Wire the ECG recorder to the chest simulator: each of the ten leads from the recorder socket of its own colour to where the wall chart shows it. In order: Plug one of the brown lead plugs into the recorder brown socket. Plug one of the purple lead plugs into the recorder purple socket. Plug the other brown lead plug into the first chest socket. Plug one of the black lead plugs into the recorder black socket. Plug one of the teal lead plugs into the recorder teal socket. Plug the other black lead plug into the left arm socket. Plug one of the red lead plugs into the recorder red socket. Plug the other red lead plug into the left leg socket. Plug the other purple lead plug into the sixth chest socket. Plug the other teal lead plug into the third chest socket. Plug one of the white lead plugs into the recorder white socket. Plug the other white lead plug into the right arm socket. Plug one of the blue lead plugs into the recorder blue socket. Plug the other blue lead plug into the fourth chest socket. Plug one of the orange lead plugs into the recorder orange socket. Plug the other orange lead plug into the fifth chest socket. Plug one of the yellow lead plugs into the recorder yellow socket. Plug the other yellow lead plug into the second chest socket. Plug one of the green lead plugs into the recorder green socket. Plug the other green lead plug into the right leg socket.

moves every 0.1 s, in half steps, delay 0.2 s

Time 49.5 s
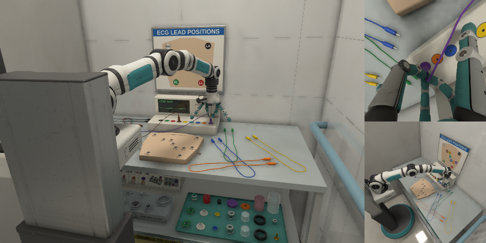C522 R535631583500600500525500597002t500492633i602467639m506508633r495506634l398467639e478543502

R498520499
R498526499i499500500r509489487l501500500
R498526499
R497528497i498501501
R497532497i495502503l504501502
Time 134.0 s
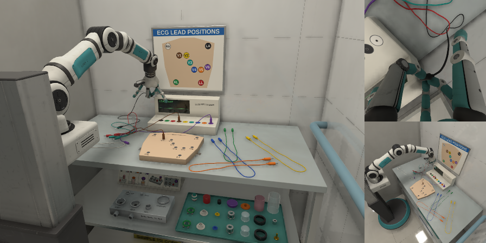C522 R447609629492593537523466591011t500489631i593469644m507511631r491514637l391464631e416520515

R511492494495504488500
R511492494496506489500
R514492493498506487500i504499497r497504504
R515494495498504490500r497504504
R515496495498502493500
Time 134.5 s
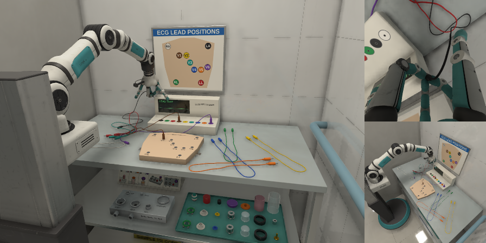C522 R450608628505594534523466591011t500489631i593469644m508512631r491512636l391464631e414518515

R514496493r498503503
R508492491i504499497
R498486472
R496482449496500502500
R520488425482500508500
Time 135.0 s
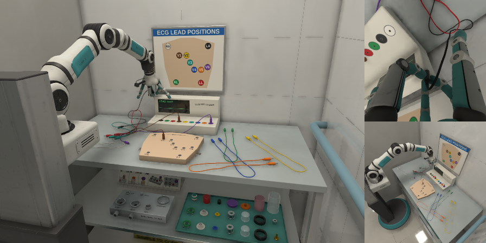C522 R452607626508594533523466591015t500489631i592470645m508512632r487517641l391464631e414515514

R544504412470500516500
R559528413463500521500
R559548422465498520500
R543572444474498515500
R522582469485498508500
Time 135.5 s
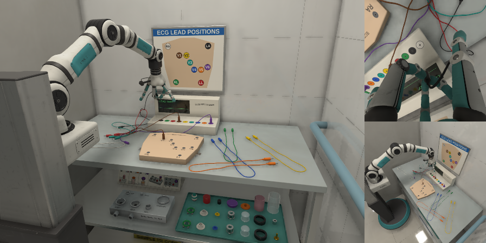C522 R462611605495599509525492596015t500490631i592470645m508513632r487517641l391464631e422518511

R507576485
R501558493497500500500
R500530497
hold
hold
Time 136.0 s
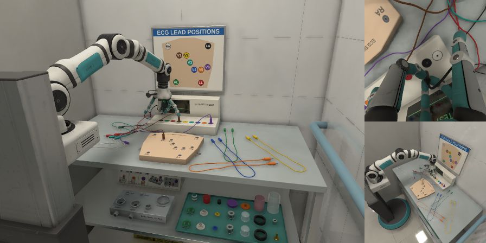C522 R465628601491600502525500597015t500490631i592470645m508513632r487517641l391464631e426528515

hold
hold
R497504497
R497508497
R497510500
R499508502
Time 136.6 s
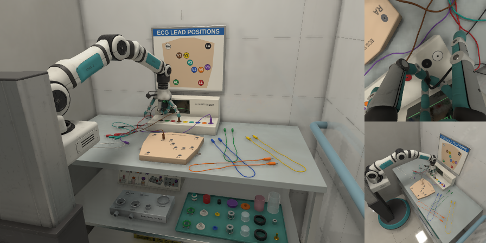C522 R465629600491600502525500597015t500490631i592470645m508513632r487517641l391464631e426529515

R498504499
hold
hold
hold
R497500497
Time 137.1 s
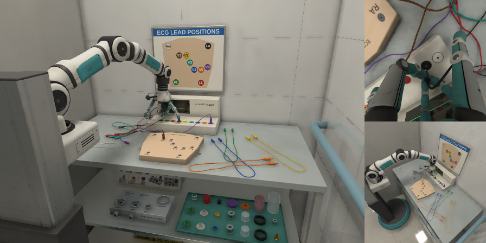C522 R465630601491600502525500597015t500490631i592470645m508513632r487517641l391464631e426530516

R493504499
R490506497
R490506497
R494504498
R498506496
R500506497
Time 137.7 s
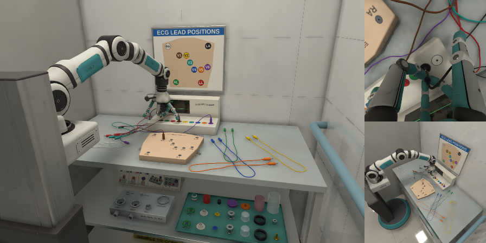C522 R463632601491600502525500597015t500490631i592470645m508513632r487517641l391464631e425529516

R500506497
R500506497
R500506497
hold
R501500498
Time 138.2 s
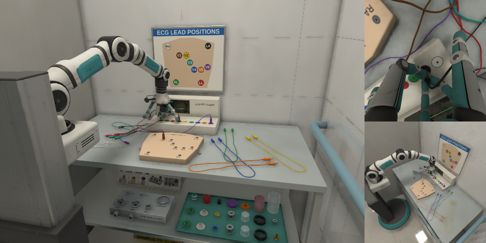C522 R463634600491600502525500597015t500490630i592470645m508513632r487517641l391464631e426530516

hold
hold
R500502497500500497500
R501502498498500493500
R501504498498500490500
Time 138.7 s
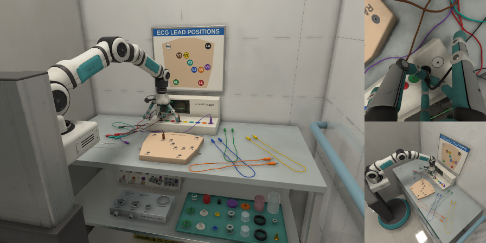C522 R463634601492600502525500597015t500490630i592470645m508513632r487517641l391464631e425530516

R503504500498500490500
R501504498499500492500
R501504498500500494500
hold
hold
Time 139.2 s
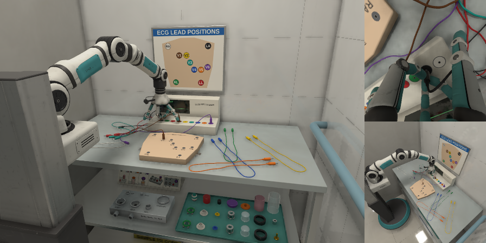C522 R463635601499600501525500597015t500490630i592470645m508513632r487517641l391464631e424530517

R501502498t500506496i503499498m496491494
R500500497t500502499i501500499m499497498l499500500
R498492499t500499500i501500500m501500500l501500500
R498484499r499501500l501500500
R497474500t500499500m501501500
